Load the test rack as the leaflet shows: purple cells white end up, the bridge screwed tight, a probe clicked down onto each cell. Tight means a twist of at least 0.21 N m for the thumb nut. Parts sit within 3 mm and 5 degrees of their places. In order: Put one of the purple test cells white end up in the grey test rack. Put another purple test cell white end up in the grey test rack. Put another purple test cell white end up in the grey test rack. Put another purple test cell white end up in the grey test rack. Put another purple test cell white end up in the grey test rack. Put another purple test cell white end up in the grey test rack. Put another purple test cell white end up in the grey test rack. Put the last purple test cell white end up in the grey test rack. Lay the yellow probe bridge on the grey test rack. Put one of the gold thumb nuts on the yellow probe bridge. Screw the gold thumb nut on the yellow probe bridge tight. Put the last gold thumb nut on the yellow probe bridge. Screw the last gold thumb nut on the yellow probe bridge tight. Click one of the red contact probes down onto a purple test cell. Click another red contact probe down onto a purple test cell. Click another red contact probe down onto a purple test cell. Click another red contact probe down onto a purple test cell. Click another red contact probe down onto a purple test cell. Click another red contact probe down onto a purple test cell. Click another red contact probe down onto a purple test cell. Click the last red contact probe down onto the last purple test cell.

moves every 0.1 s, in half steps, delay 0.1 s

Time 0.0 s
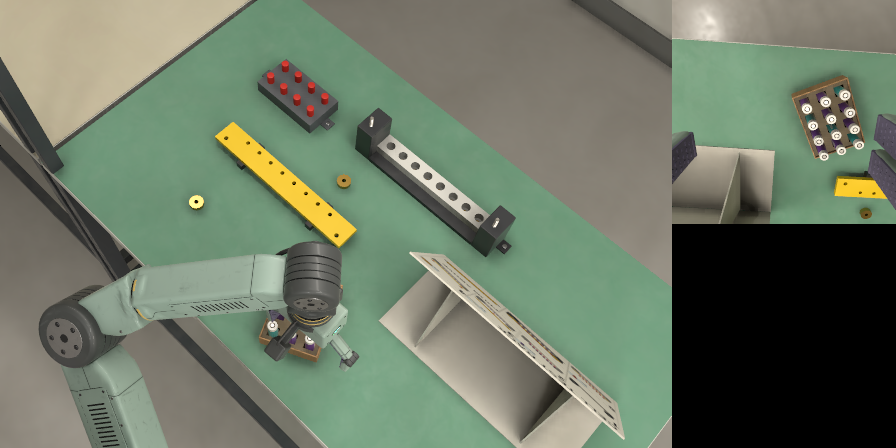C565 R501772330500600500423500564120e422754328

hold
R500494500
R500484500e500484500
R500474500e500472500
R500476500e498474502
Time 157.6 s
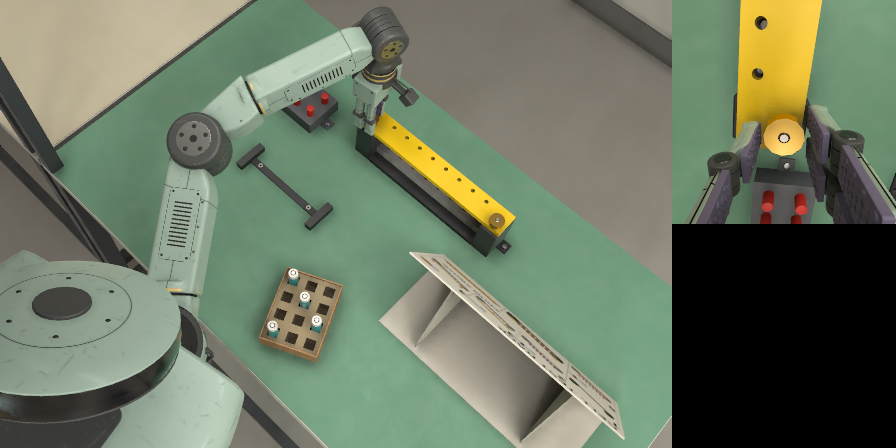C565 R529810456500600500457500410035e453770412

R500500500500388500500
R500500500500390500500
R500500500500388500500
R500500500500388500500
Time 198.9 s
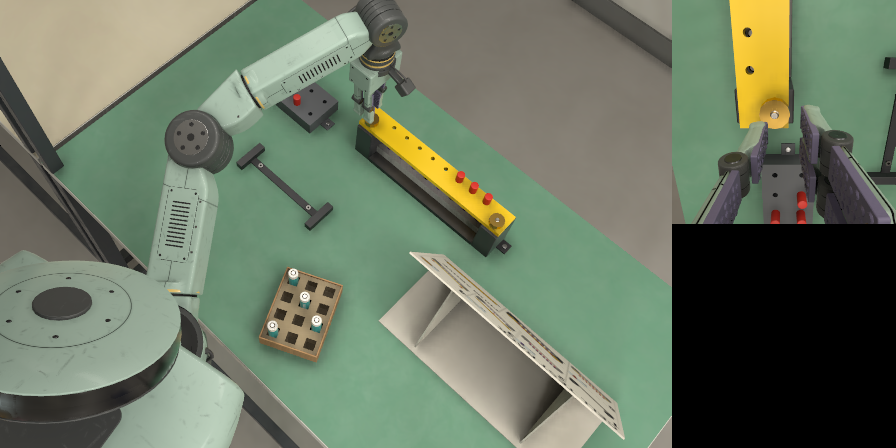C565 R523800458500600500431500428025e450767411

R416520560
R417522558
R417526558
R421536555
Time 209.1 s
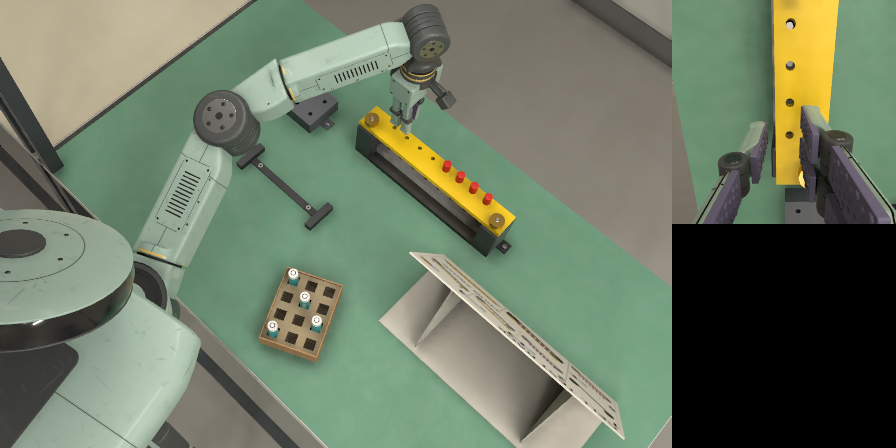C565 R542802454500600500431500428025e461767423

R419508565
R419508565
R421508566
R421508566
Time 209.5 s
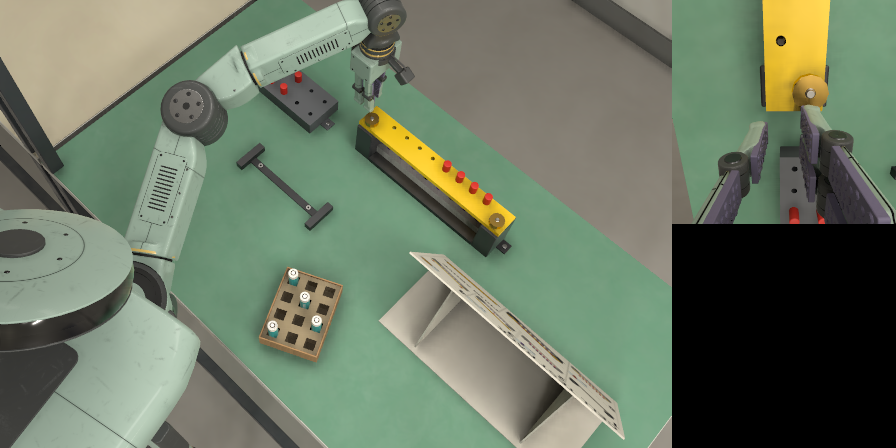C565 R524804468500600500431500428025e447768427

R419508567
R419506567
R421508566
R421512566
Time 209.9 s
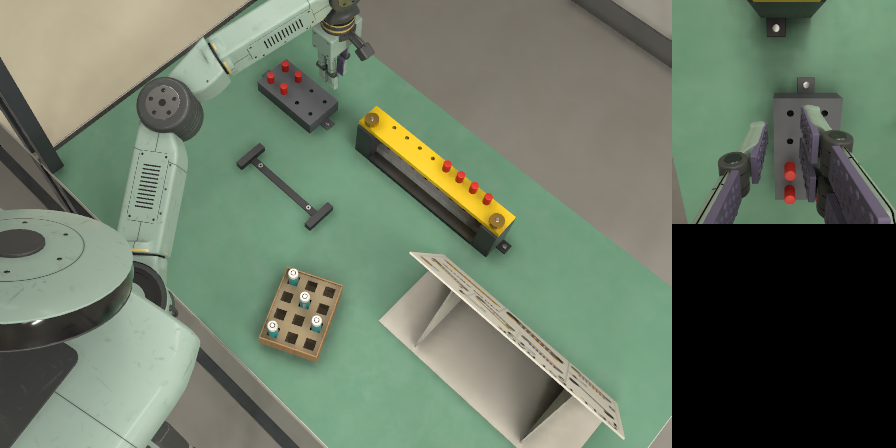C565 R507806482500600500431500428025e438770429

R424524564
R431540557
R456552536
R476554518
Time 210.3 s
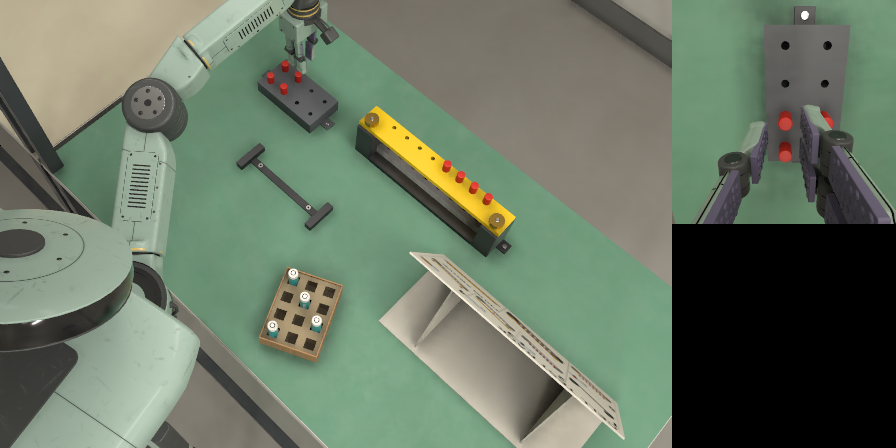C565 R492814493500600500431500428025e431774431

R493534507
R500512502
hold
hold
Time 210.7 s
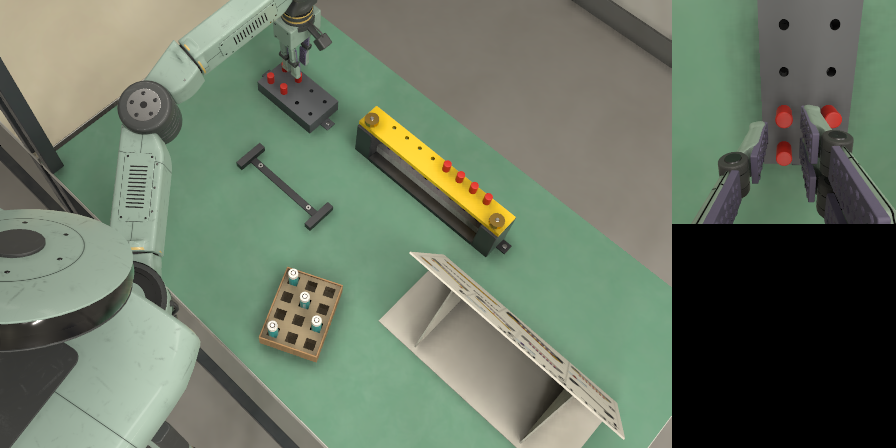C565 R492818494500600500431500428025e429776431

hold
R500522500
R500542498
R500550500
R500540500
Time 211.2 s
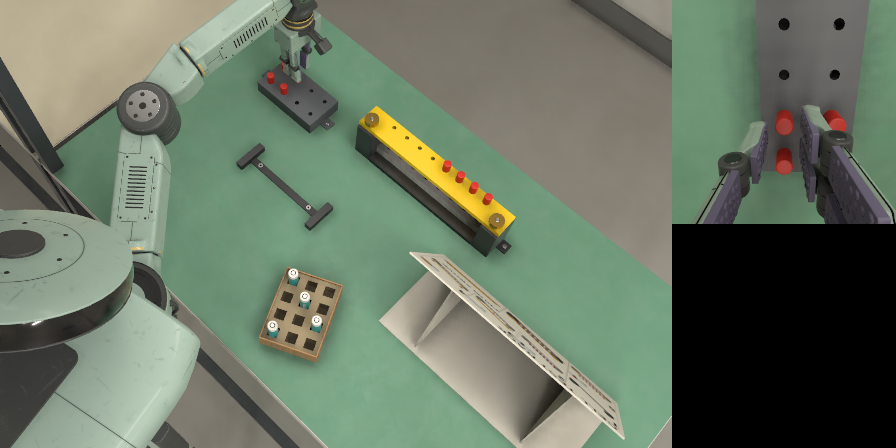C565 R492824494500600500431500428025e428779432

R500524500
R500508500
hold
hold
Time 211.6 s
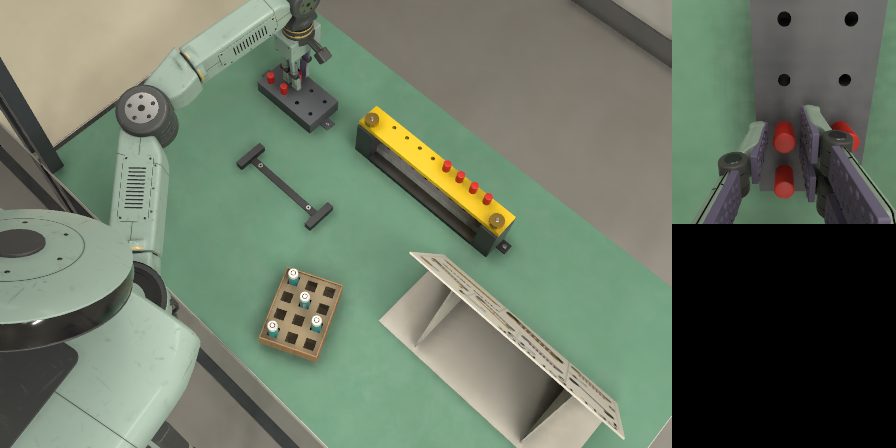C565 R492828494500600500431500428025e427781432

R500500500500498500475
hold
R500500500500500500500
hold
hold
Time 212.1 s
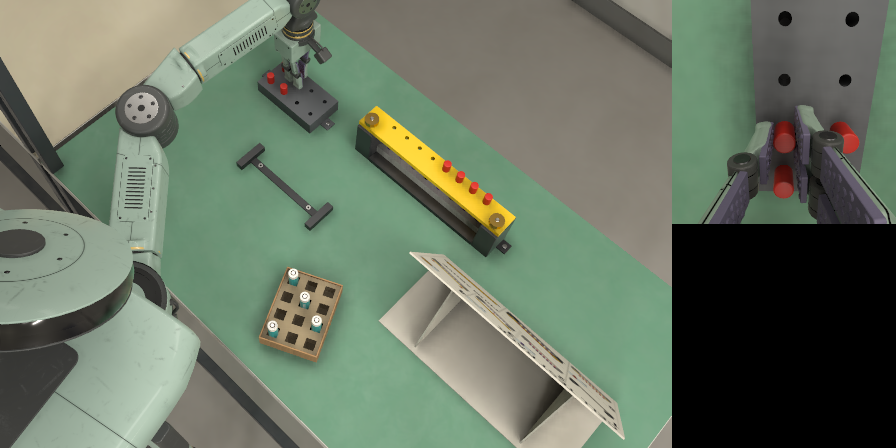C565 R492828494500600500431500427014e427781432

hold
hold
hold
hold
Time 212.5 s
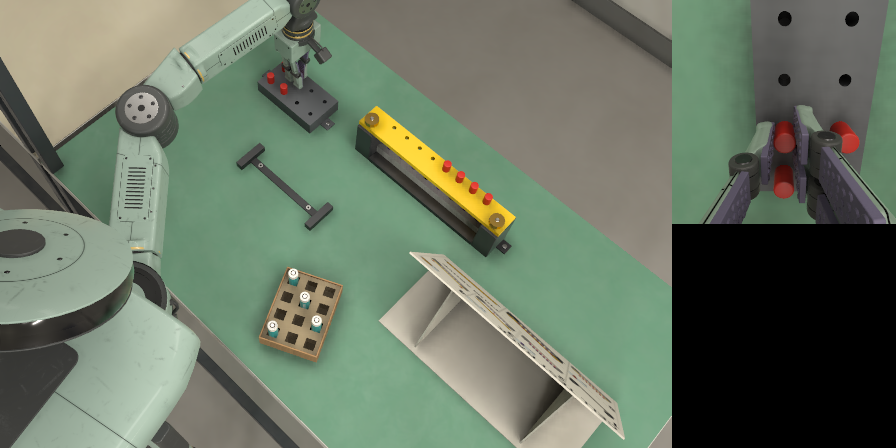C565 R492828494500600500431500427014e427781432

hold
R500472500
R502442498
R508420491
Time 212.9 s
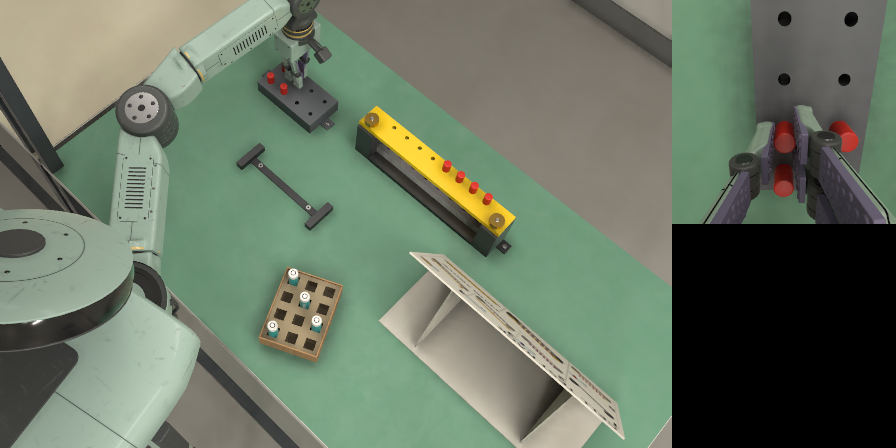C565 R492824494500600500431500427013e428778432

R517414485
R535422470
R552432454
R567450440
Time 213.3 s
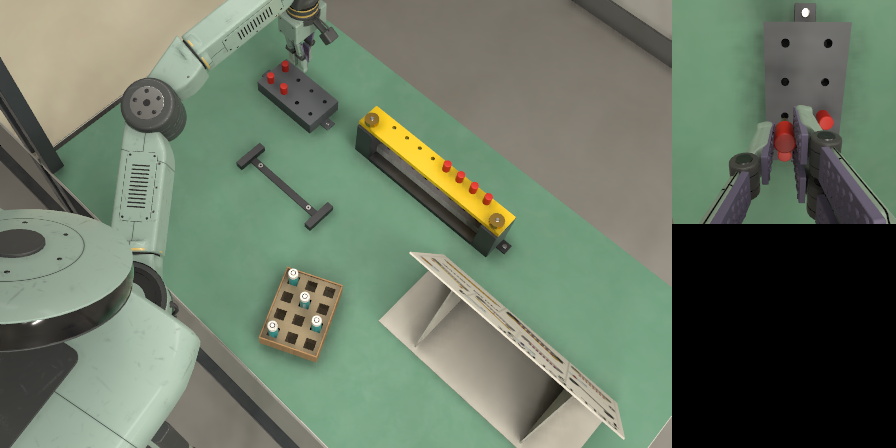C565 R497807489500600500431500427013e435769429

R572468435
R575480434
R574484436
R577484432
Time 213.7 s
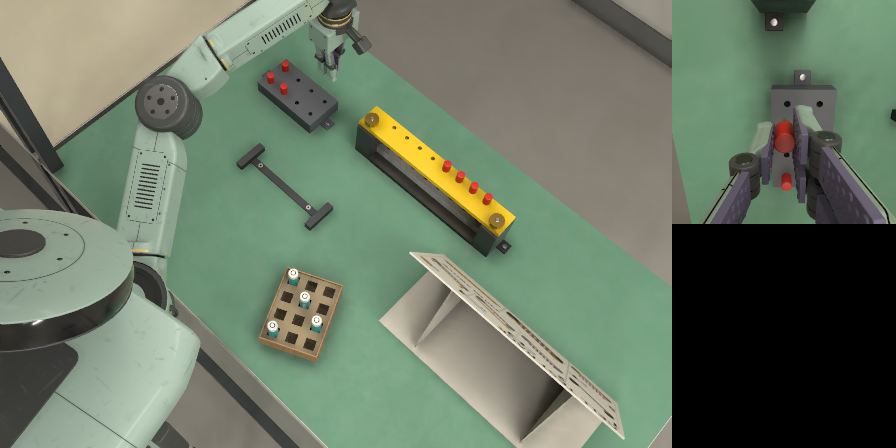C565 R513801476500600500431500427013e443766427

R577484432
R575484432
R575484434
R577484432
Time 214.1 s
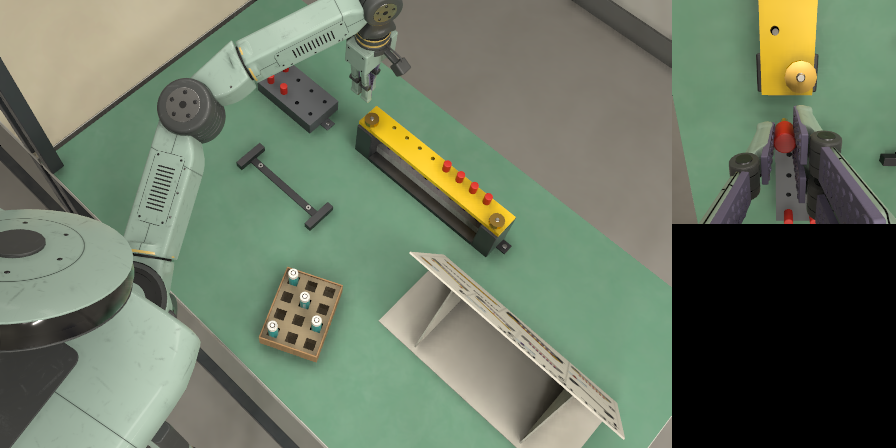C565 R530797461500600500431500427013e454764424

R575484434
R577484432
R577488432
R574502436
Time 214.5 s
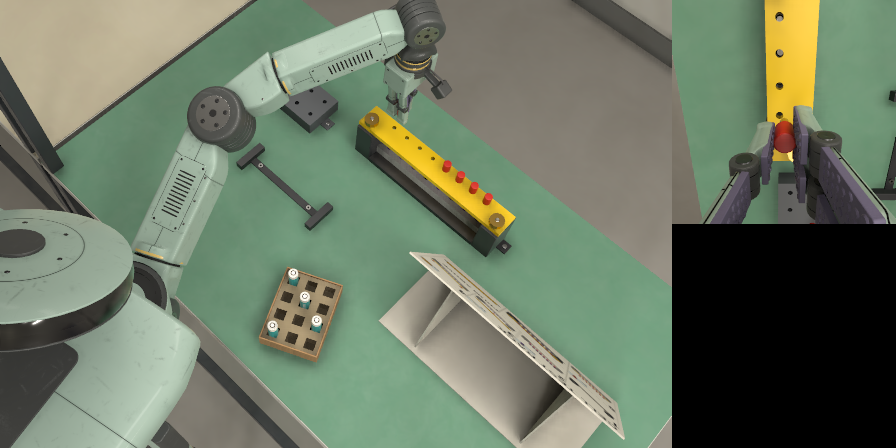C565 R547794447500600500431500427013e468762417

R570518439
R545538460
R520548482
R507536495
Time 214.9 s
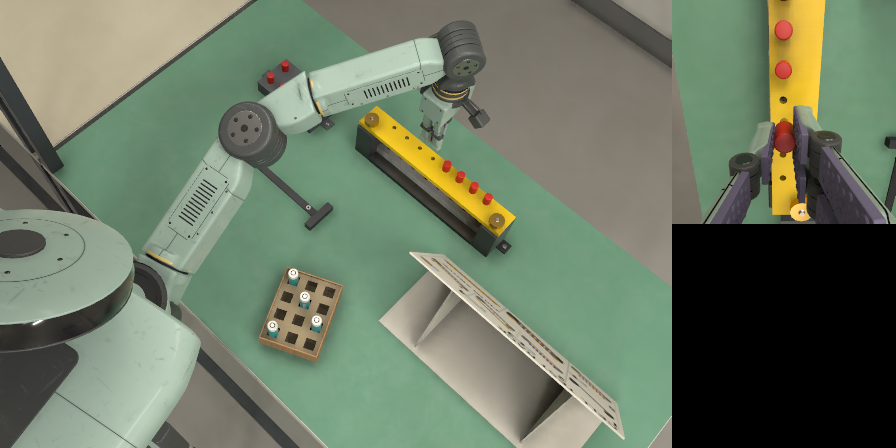C565 R559799436499600500431500427013e476765414

R502512498
hold
hold
hold
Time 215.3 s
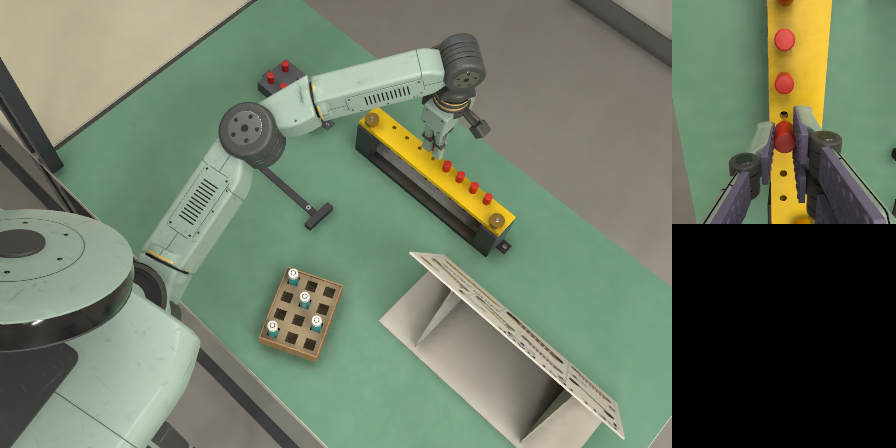C565 R559802436500600500431500427013e475766415

R500510502
R500520502
R500524502
R500522502
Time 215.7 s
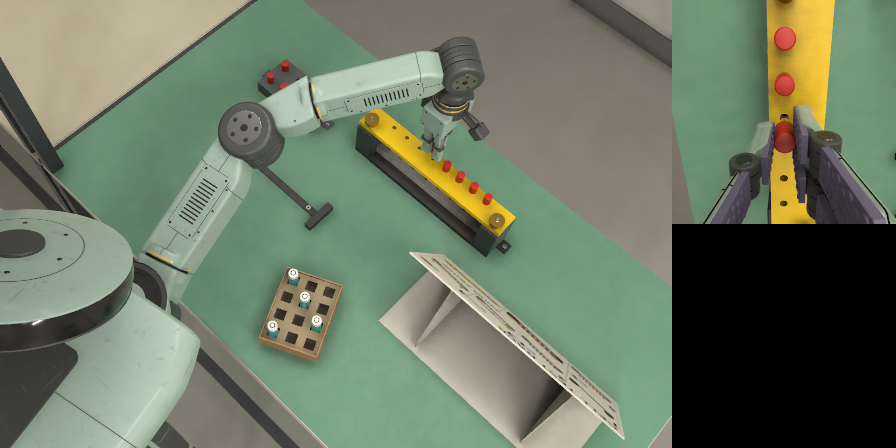C565 R559805436500600500431500427013e475768416

R500526500
R500530500
R500534502
R500530500
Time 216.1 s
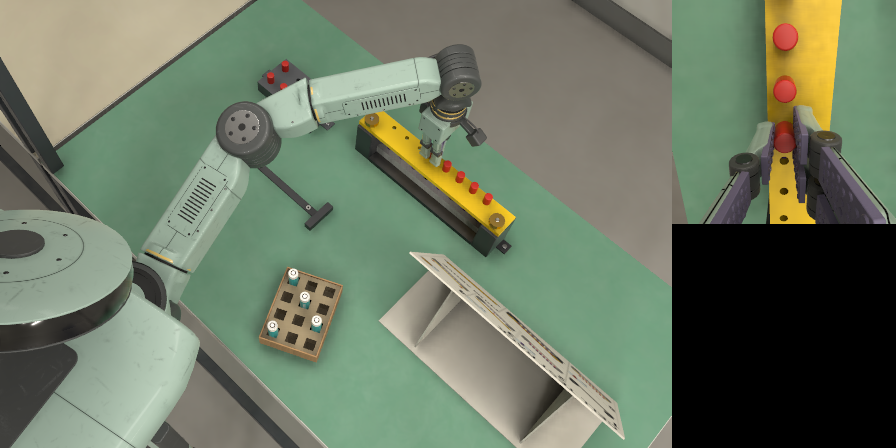C565 R559809436501600500431501427013e473770417

hold
R500516502
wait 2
R500506502
R500500502
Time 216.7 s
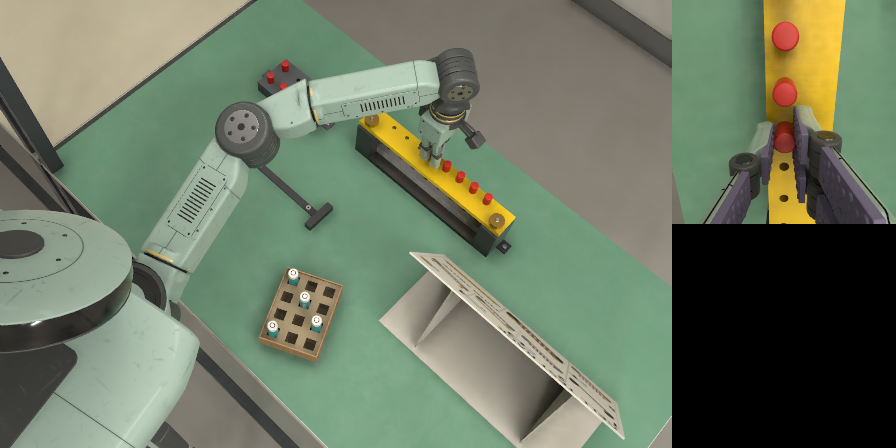C565 R559811436501600500431501427013e473771418

R500498502
hold
hold
R500498500500500500511
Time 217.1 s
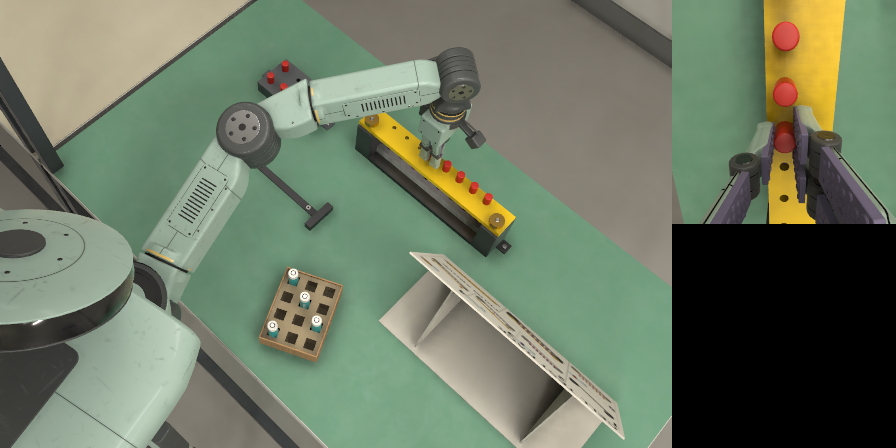C565 R559811436500600500431500427013e473770418

hold
hold
R500500500
hold
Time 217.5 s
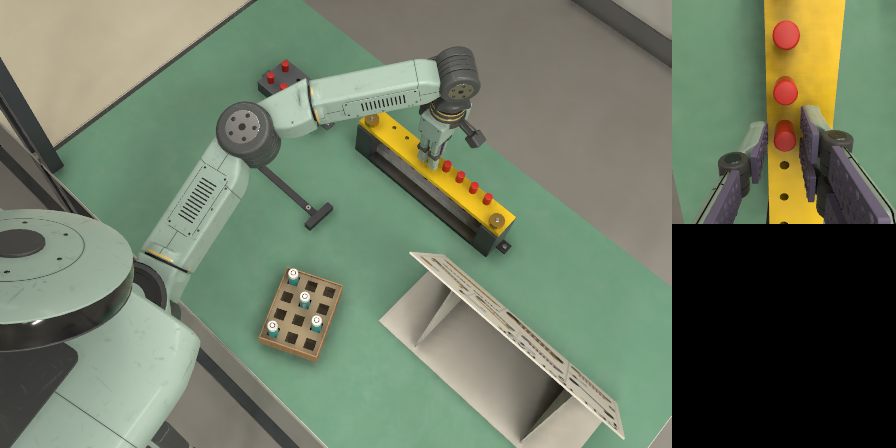C565 R559811436500600500431500427025e473770418

hold
R500470500
R498438502
R481416512
R457420528
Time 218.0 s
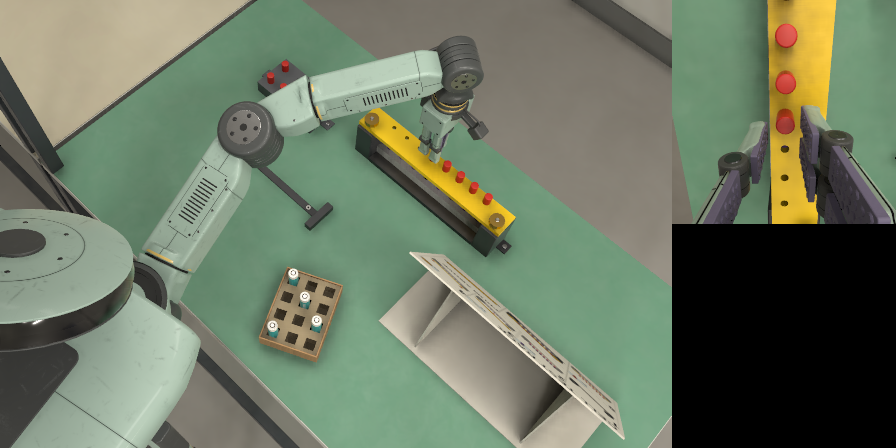C565 R558799437500600500431500428025e474765415

R433450546
R417480558
R407506565
R407518565
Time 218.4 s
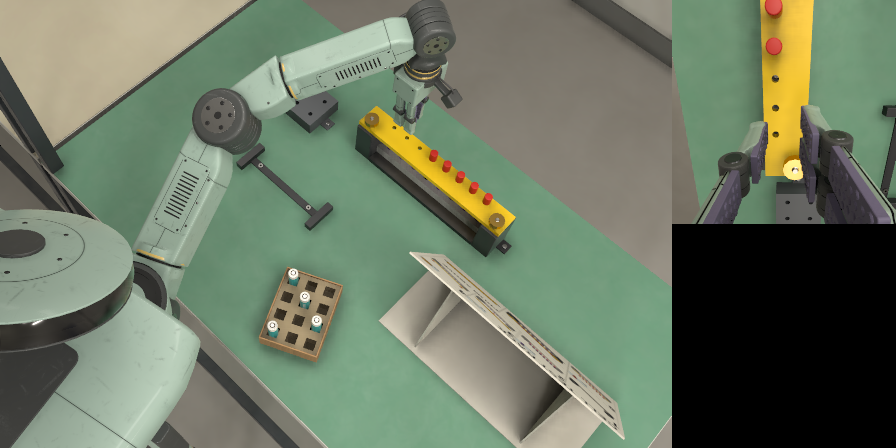C565 R541793448500600500431500427025e460762421

R408522563
R406524562
R408524563
R409522563
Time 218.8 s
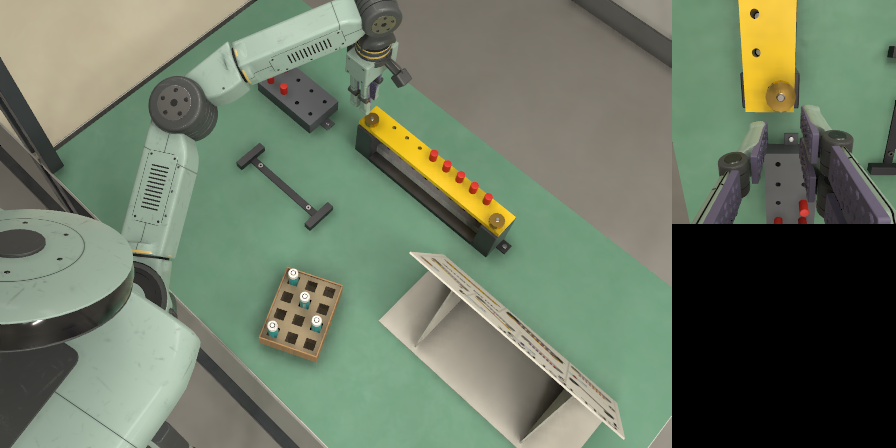C565 R521798461500600500431500427025e442765427

R409522563
R410522561
R409522563
R408526563
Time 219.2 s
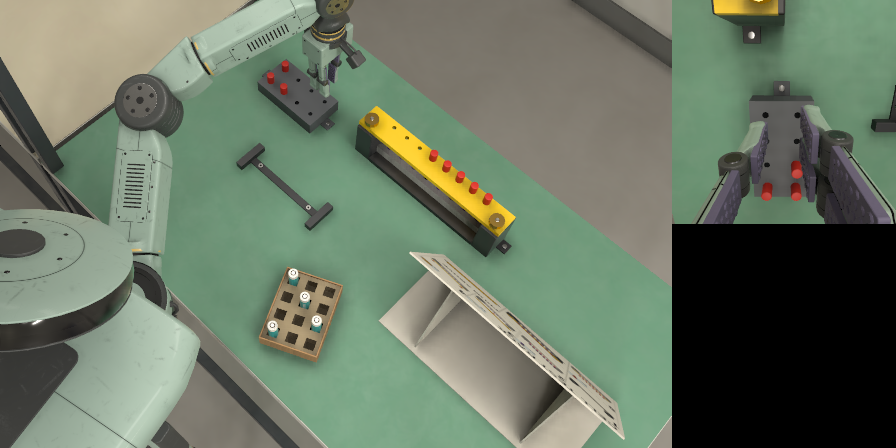C565 R501803475500600500431500427025e427768429

R415538558
R422550553
R448560536
R476558516
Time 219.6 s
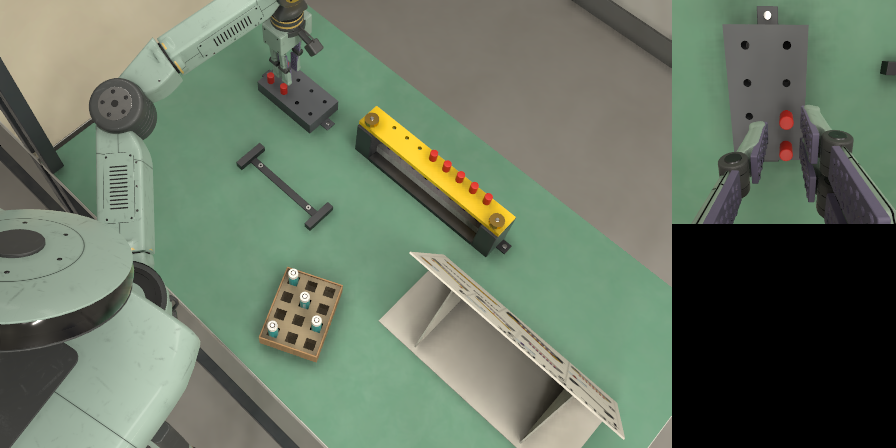C565 R485813485500600499431500427025e417773430

R493538507
R498514502
hold
hold
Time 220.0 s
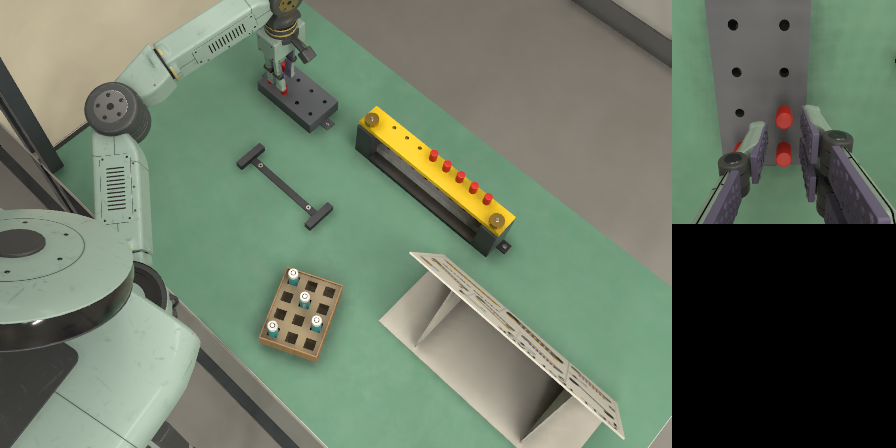C565 R484818486500600500431500428025e416776430

hold
R502520500
R502540500
R500550500
R500540500
